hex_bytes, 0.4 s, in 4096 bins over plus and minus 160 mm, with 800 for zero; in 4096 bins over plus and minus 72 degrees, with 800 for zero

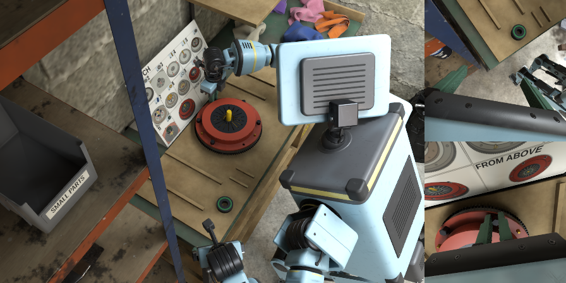R 4 1166 1020, 0 100 0, 54 0 84, 14. L 11 1083 381, -9 88 47, 98 0 19, 110. Base. Camera 1237, 0 82 57, 100 0 0

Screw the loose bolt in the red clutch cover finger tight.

7FA8278017FD801B34FFF800800800800800800000800800800
